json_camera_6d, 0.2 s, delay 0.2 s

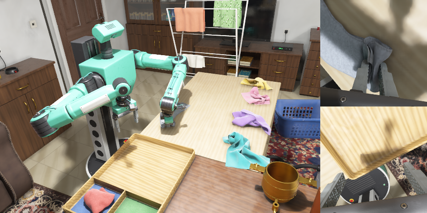R -161 90 1241, 7 86 51, -74 39 -56, 100. L 48 105 1535, 3 57 82, 10 81 -57, 17. Base. Camera 1668, -7 -86 -51
{"right": {"position": [-0.161, 0.090, 1.241], "rotation": [0.673, 0.339, -0.657, -0.737, 0.386, -0.555], "gripper": 0.100}, "left": {"position": [0.048, 0.105, 1.535], "rotation": [0.995, -0.095, 0.031, 0.096, 0.814, -0.572], "gripper": 0.017}, "base": [0.000, 0.000, 0.000]}

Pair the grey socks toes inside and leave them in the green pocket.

{"right": {"position": [-0.161, 0.090, 1.241], "rotation": [0.673, 0.339, -0.657, -0.737, 0.386, -0.556], "gripper": 0.100}, "left": {"position": [0.047, 0.105, 1.539], "rotation": [0.995, -0.094, 0.032, 0.095, 0.816, -0.571], "gripper": 0.006}, "base": [0.000, 0.000, 0.000]}
